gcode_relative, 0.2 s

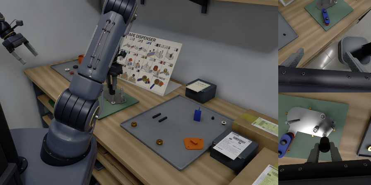R 458 -245 110, 0 0 -100, -57 -82 0, 27. L 538 172 225, -2 -57 -82, -100 4 0, 110. Base. Camera -522 -411 607, 88 3 -47, 3 -100 0

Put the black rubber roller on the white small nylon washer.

T1 G91 G1 X-0.4 Y-0.2 Z-4.5 A0.0 B0.0 C0.0 S14.5
